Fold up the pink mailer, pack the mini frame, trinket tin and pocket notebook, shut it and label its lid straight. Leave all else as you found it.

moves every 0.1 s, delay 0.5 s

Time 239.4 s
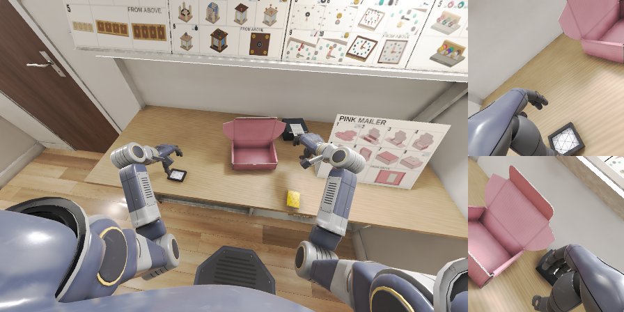C554 R574637356499594534487466593048t515515625i521579626m504578625r487579621l473584610e553633251 L430652347501600501477501403087t515504624i524402626m507402625r490460566l479461559e446634258

R499500500
hold
hold
R499500499 L501498499
hold
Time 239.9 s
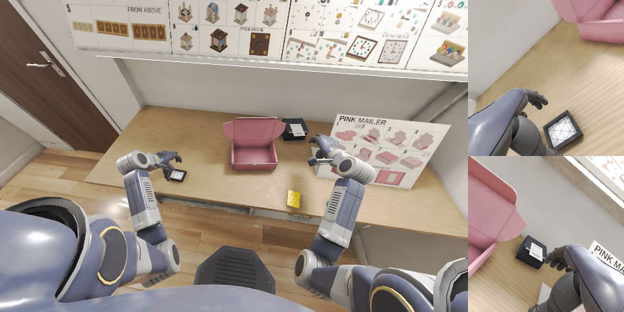C554 R582636354500593537507463592080t515499625i521594626m504594625r487595621l473594607e553634249 L429659346500600500477500403088t515505624i524402626m507402625r490460566l479461559e447635255

R499500499 L500499499
hold
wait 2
Rt500498500i500503500m500501500r500496500
Rt500494500i501507500m501505500r500476495l501486504
Rt500491499i502508500m502509500r501453475l505457496
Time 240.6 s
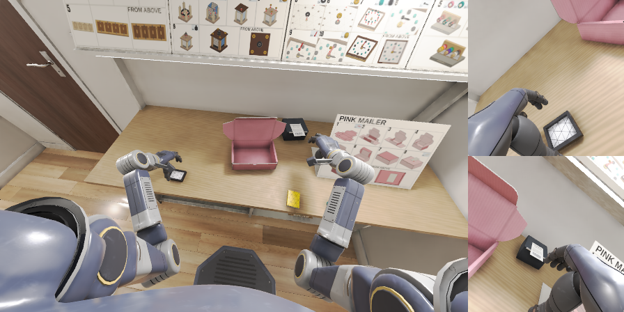C554 R581636354500593537507463593080t515499625i521594626m504594625r487595621l473595607e553634248 L429659346500600500477500403088t515505624i524402626m507402625r490460566l479461559e447635255

Rt500492498i502508499m502510500r503454452l507445472
Rr505476456l505464454
Rr502493476l503491463
Rr500499491l500502481
Rr500500495l501500494
Rl500500497
hold
